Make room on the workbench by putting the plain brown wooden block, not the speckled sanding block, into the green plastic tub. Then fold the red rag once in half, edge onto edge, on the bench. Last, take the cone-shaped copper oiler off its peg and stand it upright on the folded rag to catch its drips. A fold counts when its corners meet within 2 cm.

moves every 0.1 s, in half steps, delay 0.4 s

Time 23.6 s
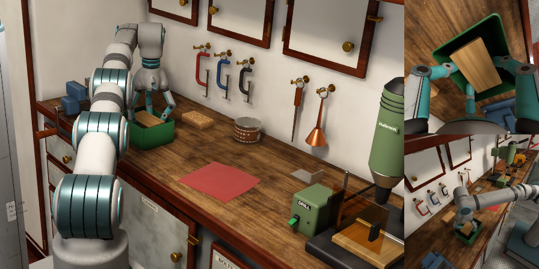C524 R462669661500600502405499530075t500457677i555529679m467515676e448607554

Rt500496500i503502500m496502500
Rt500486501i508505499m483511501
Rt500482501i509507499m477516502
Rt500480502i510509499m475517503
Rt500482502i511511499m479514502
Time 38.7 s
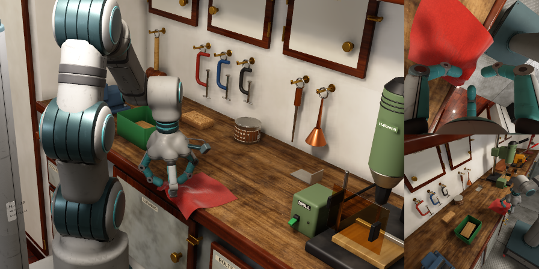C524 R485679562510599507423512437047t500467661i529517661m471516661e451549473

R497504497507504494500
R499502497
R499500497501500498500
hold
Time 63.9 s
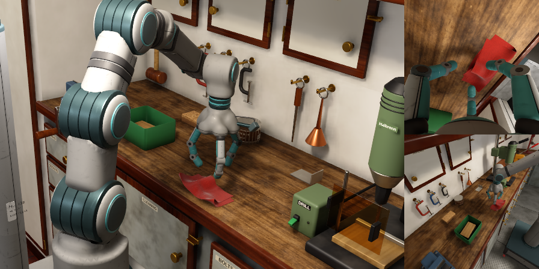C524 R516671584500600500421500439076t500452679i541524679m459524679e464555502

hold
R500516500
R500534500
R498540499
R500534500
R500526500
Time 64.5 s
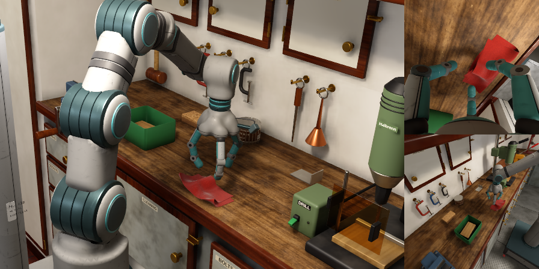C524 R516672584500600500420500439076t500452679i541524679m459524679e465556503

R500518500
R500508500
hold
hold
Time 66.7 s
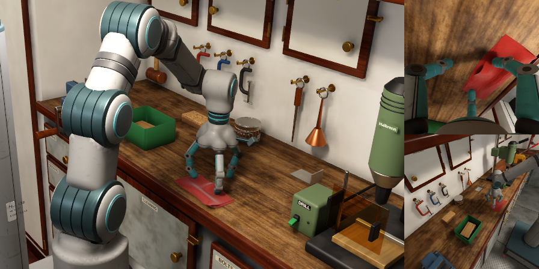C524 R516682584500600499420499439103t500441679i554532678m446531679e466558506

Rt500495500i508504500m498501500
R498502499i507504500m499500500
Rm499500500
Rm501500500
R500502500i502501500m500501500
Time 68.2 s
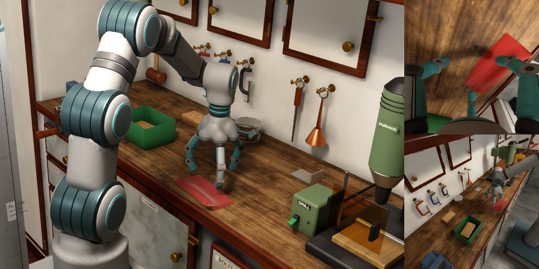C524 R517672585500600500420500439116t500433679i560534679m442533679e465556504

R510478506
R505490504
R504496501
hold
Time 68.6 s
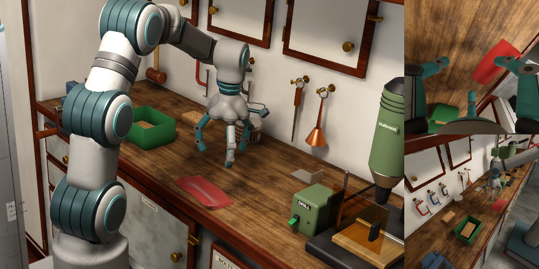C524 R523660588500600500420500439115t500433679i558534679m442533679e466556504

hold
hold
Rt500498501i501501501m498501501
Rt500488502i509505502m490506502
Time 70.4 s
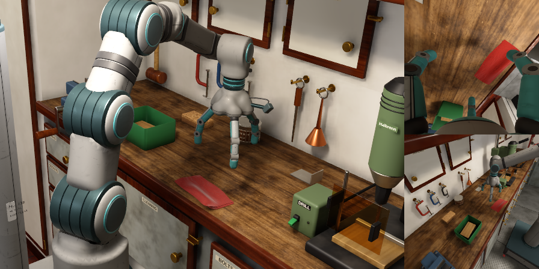C524 R526658590501600505417504444167t500407679i581547679m419547679e466555502

R531490514524526492500t500507500i490494500m510494500
R529488514524526492500t500508500i490494500m510494500
R529490514526526493500t500508500i490494500m510494500
R531490514526526493500t500509500i490494500m510494500
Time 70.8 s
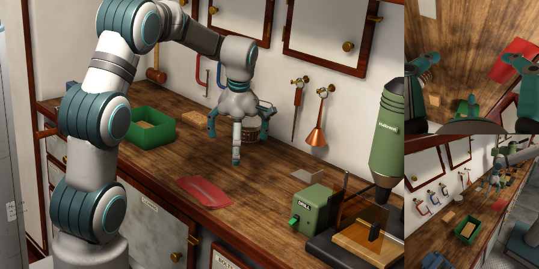C524 R532656593507598520409514460147t500414679i571541679m429541679e466554498

R531490514524528492500t500509500i490494500m510494500
R528490516524528492500t500509500i490494500m510494500
R528492516524526494500t500509500i490494500m511494500
R530490516524526492500t500512500i489494500m511494500
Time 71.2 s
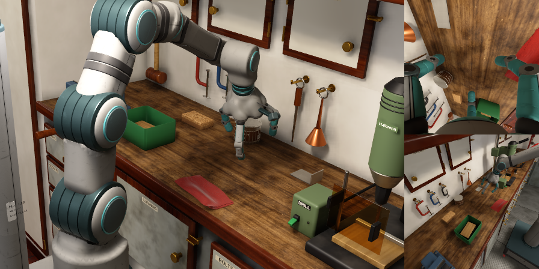C524 R539654597517592535404524483122t500423679i559534679m441534679e464552494

R531492514524526492500t500512500i489494500m511494500
R526492515524524492500t500512500i489494500m511494500
R523492511522522494500t500512500i489494500m510494500
R522492511519520495500t500512500i495497500m505497500
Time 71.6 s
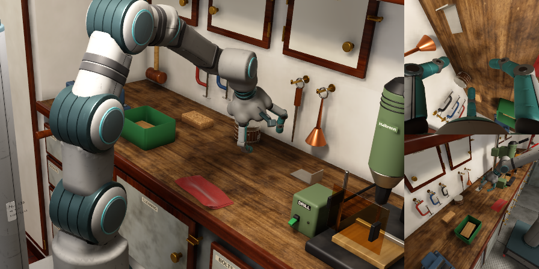C524 R547651601531582548405529511091t500437679i545526679m455526679e463552490

R522494511517520496500t500512500i496498500m504498500
R519494512517518496500t500511500i498499500
R520492510517518494500t500503498i491495497m508495497
R522492511519518495500t500504500i499499500m501500500
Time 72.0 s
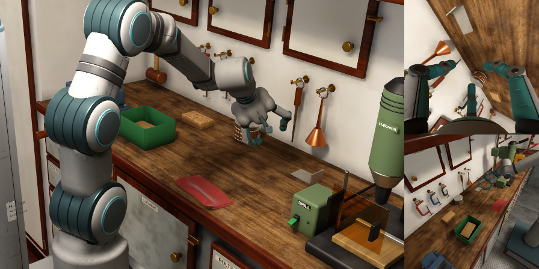C524 R553649604543572554410529532063t500453679i533519679m467519679e462553489

R522492511519518495500t500507498i491495496m509495496
R522494511519520495500t500500501i503502501m497502501e496558488
R525492512522522494500t500500501e498558493
R528494516524524494500
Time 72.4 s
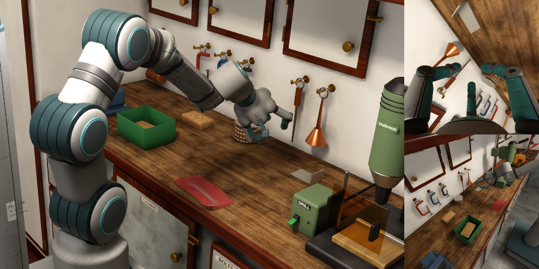C524 R557647607553564556416527548049t500462678i528516678m472516678e461562486

R529490518526526493500
R529492518526528493500e506556511
R530492516524528492500e513534520
R529494518524526494500e517524528
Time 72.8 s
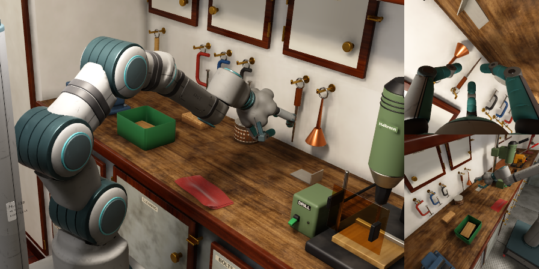C524 R562646610563555555425523562050t500464679i529517678m471517678e461571485

R528492517524524494500e518520531
R526492517524522494500e517514533
R519494512517518494500e513508527
R512496507510512496500e510504519
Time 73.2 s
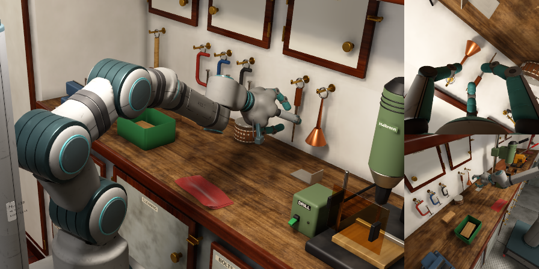C524 R570643614577540549443511581052t500464679i530518678m469518679e464583489

Re506498511
R501498503503502499500
R502500501e503492503
Re503490503
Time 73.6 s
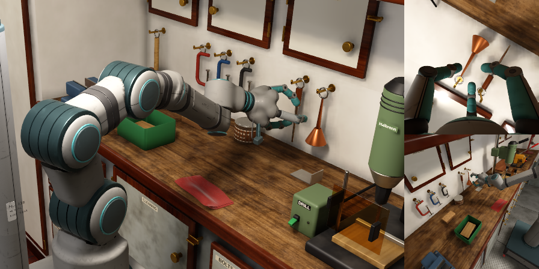C524 R575642616584532543454502589052t500464679i530518678m469518679e466585494

hold
hold
hold
R516500508
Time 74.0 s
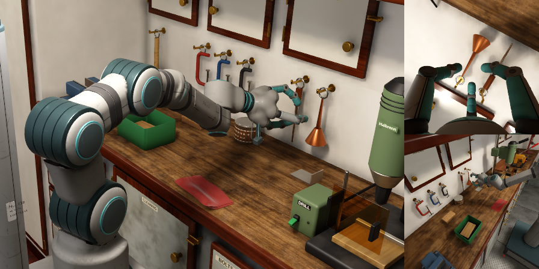C524 R575641617585531542456500590052t500464679i530518678m469518679e467584496

R534500518
R552500527
R562498533
R555500528
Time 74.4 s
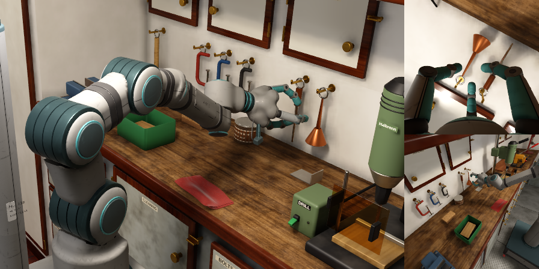C524 R577641618585531542456500590052t500464679i530518678m469518679e468584497

R543500521
R535498516
R525498512
R512500507
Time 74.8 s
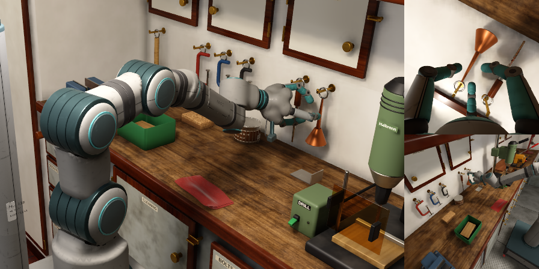C524 R587641624585531542456500590052t500464679i530518678m469518679e473587503

hold
R500500500
Rt500505500i497498500m504498500
hold
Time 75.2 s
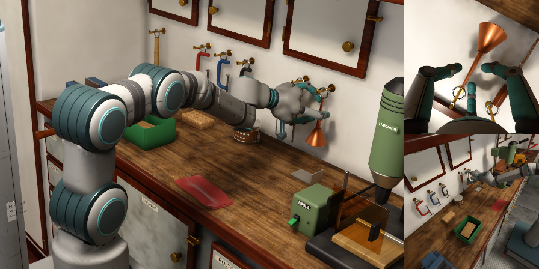C524 R594641627585531542456500590052t500464679i530518678m469518679e478590509

Rt500505500i496498500m504498500
Rt500505500i496498500m504498500
Rt500505500i496498500m504498500
Rt500505500i496498500m504497500
Rt500505500i496498500m504497500
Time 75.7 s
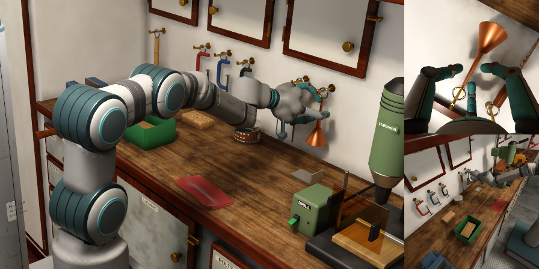C524 R594641627585531542455500590045t500469679i528516679m472516679e478590508

Rt500505500i496498500m504497500
Rt500505500i496497500m504498500
Rt500505500i496497500m504498500
Rt500505500i496497500m504498500
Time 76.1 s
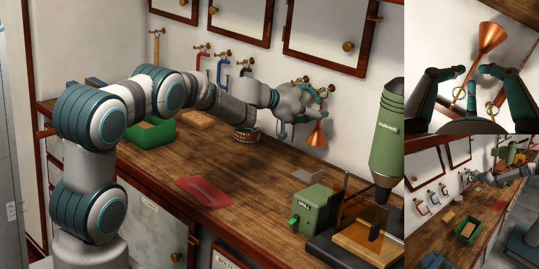C524 R594641627585531542455500590034t500475679i524514679m477514679e478590508

Rt500505500i496498500m504497500
Rt500505500i496498500m504497500
Rt500501500i496497500m504497500
Rt500502499i498498499m502499499
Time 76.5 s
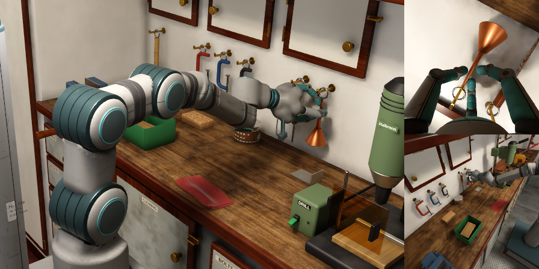C524 R594641627585531542455500590022t500481679i519511679m481511679e478590508

Rt500506497i494496496m507496496
Rt500511494i490494493m510494493
Rt500511494i490494494m511493493
Rt500511494i492493495m510492493
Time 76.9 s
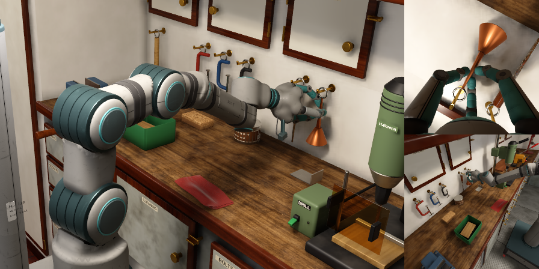C524 R594641627585531542456500590016t500484680i516510679m484509680e478590508

Ri495493496
Ri496493497m507491495
hold
hold
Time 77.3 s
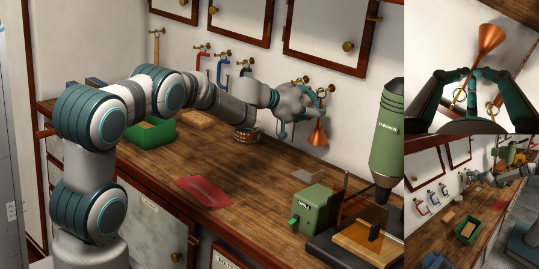C524 R594641627585531542456500590009t500486678i510508676m488509677e479590508

R497490497
R492482493i497493497m507490494
R482480484
R473488476
R464494471
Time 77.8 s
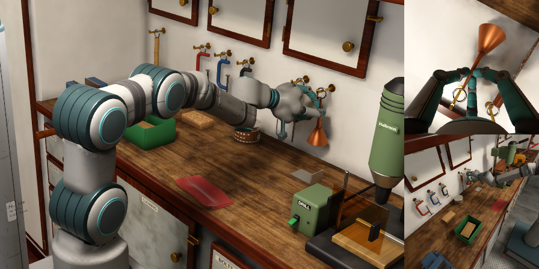C524 R594641627585531542455500590009t500486678i510508676m488508678e478590508

R459496467i498493497m505490495
R455498461
R453498460
R463500468
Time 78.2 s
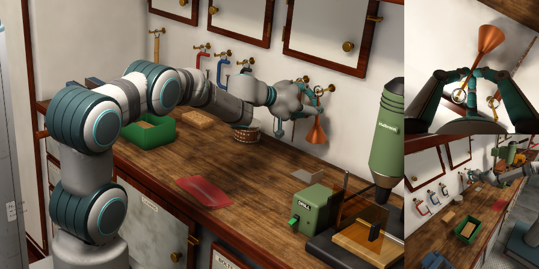C524 R589638623585531542455500589008t500485679i510508676m489508677e474586503

R477500478t500512494i499493498
R487500489
hold
hold
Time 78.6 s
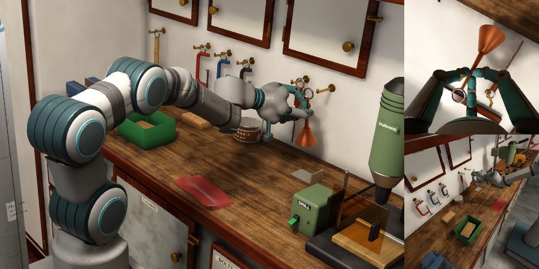C524 R581638615585531543455500589008t500485679i511508676m488507677e469583496

R500498500i500493498m504490495
hold
hold
hold
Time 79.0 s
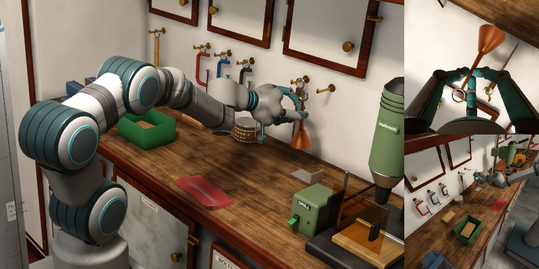C524 R577638612585531542455500590009t500485679i511507676m488507677e466582493

Rt500513493i501493499e501490503
hold
Re505482504
R497500497
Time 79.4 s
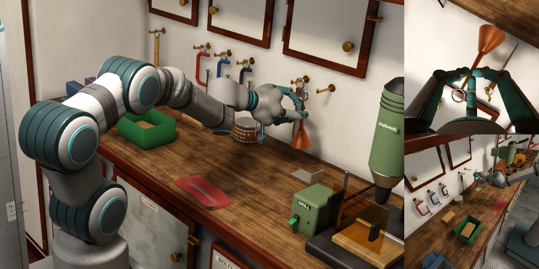C524 R577638612585531542455500590009t500485679i511507676m488507677e466582493

R485502490e496478494
R467504480499500502500
R445504470499500504500
R429506461497500503500
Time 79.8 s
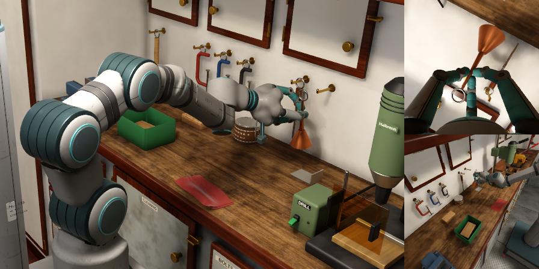C524 R577638612585531542455500590009t500485679i511507677m488507677e467579493

R421510456496500505500
R417512454496500505500
R416510452496502505500
R416512452496502505500
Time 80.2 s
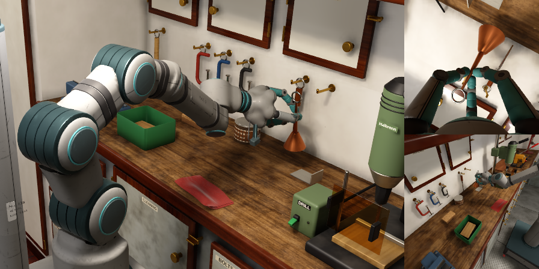C524 R568639607585532542455500589009t500485679i511507677m488507677e461574486

R416510452e473476448
R418512452496502505500e481464456
R417510454494502504500e485456462
R415510453494500504500t500514492m503491496e491456464
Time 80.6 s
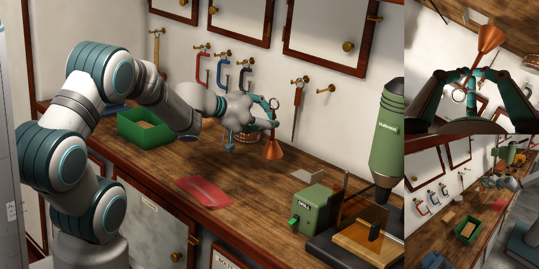C524 R552641597584536542455501589009t500485679i511507677m489507677e455571477

R416512452496500505500e494458465
R420510453496502505500e498464467
R424510457496502505500e503478467
R431510462
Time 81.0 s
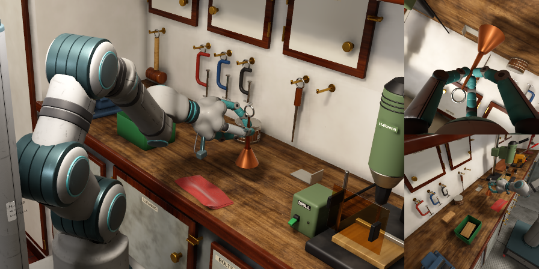C524 R531644585583539540455503589009t500485679i511507677m489507677e449562464

R450506474497502503500
R470504484
R486502492
R494500498
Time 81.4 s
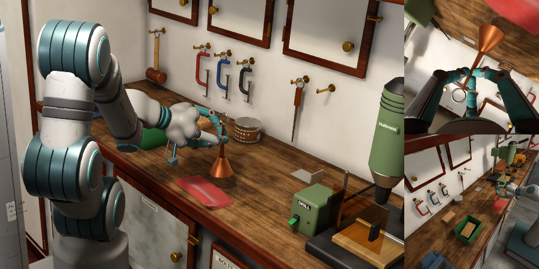C524 R514646575581542540455503589009t500485679i511507677m488507677e449557455

hold
hold
R500502500
R500518500497500503500
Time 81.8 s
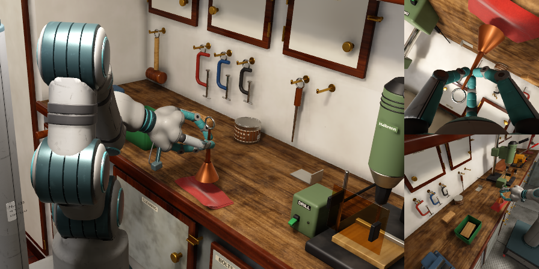C524 R508647572581544539455504589009t500485679i511507677m488507677e450557454

R501532498496500505500
R501536498
R500534500499500502500
R500526500
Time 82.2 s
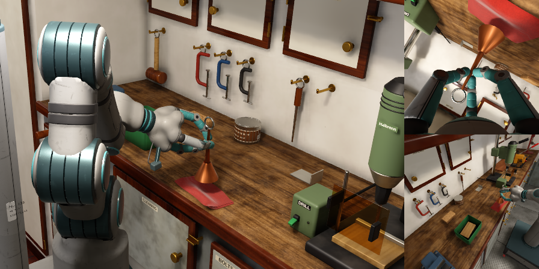C524 R508649572581545538456504589009t500485679i511507677m488507677e450557455

R500518500499498502500
R500510500
hold
hold
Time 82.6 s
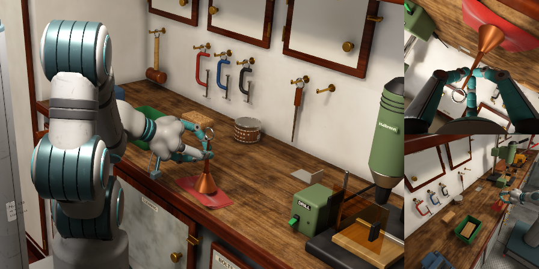C524 R508656572580547537456505590009t500485679i511507677m488507677e450557458

hold
Rt500507496i500496499m502495498
Rt500499500i499500500m501500500
Rt500498500i502501500m498501500
